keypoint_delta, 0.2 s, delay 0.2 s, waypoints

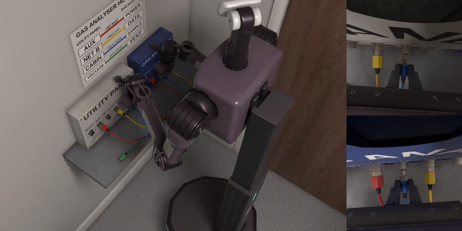R -38 1424 1262, -18 97 13, 59 0 81, 16. L -179 1425 1071, -19 97 14, 60 0 80, 15. Base. Camera 1531, 1 81 58, 100 -1 0

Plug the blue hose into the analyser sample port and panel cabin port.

R498501501509499512491499487 L500500500489499488507499512 B500500500
